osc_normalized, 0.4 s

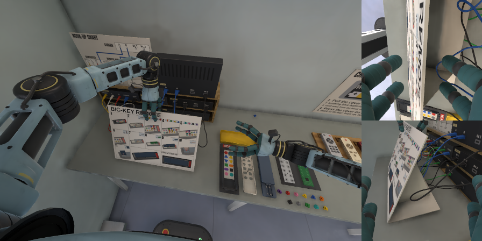R 475 -162 1035, 27 95 -17, 96 -28 0, 112, tips 19 -66 131, 19 66 131, -19 67 131, -19 -66 131. L 530 194 1057, -28 -1 -96, 96 1 -28, 44, tips 19 30 131, 19 -30 131, -19 -31 131, -19 31 131. Base. Head 9 52. Camera 129 11 1550, 61 9 -79, 15 -99 0

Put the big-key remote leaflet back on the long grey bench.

[0.000, 0.000, 0.000, 0.000, 0.000, 0.000, -1.00, 0.000, 0.000, 0.000, 0.000, 0.000, 0.000, 0.000, 0.000, 0.000, 0.000, 0.000, 0.000, 0.036, 0.000, 0.235, 0.000, 0.000, 0.000, -0.01, 0.000, 0.031, 0.000, 0.000, -0.036, 0.000, 0.000, -0.028, 0.000, 0.000, 0.028, 0.000, 0.000, 0.000, 0.000, 0.000, 0.000]
